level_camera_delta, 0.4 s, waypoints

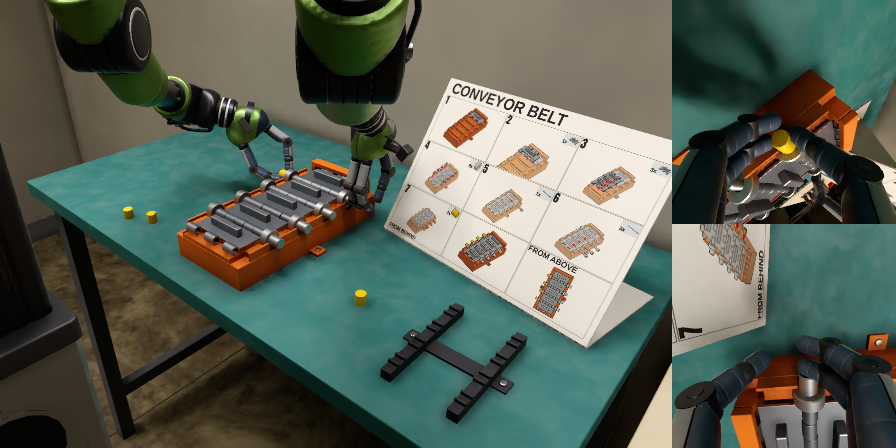R 64 470 914, 0 100 0, -66 0 -75, 23, tips 0 -21 146, 12 20 146, -12 19 147. L -110 474 1046, 60 77 -20, 79 -55 27, 10, tips 0 14 145, 12 -11 146, -12 -15 147. Base. Camera 1379, 0 50 87, 100 0 0

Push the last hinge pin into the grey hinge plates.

R506500496500500500501t500500500i500501500m500500500 L499499502500500500503t500502500i500498500m500498500 B500500500
